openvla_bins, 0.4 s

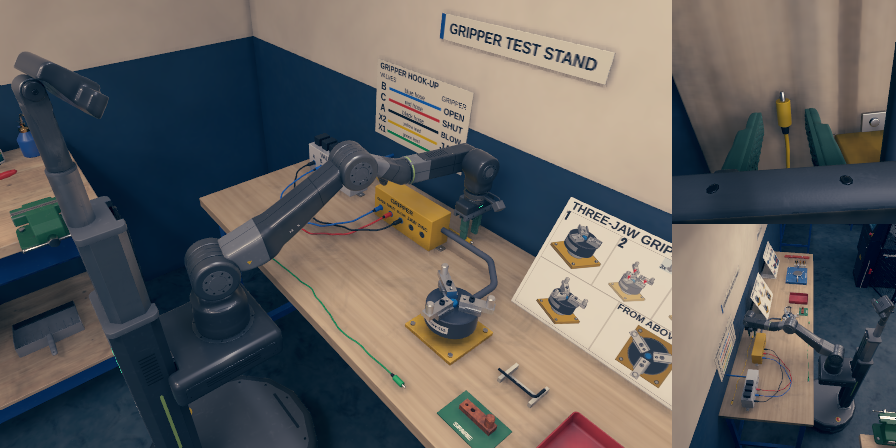R 399 25 1437, 1 81 59, -83 34 -45, 37. Base. Camera 1764, -2 -81 -59

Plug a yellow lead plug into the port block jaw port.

127 140 138 128 129 129 62 128 128 128
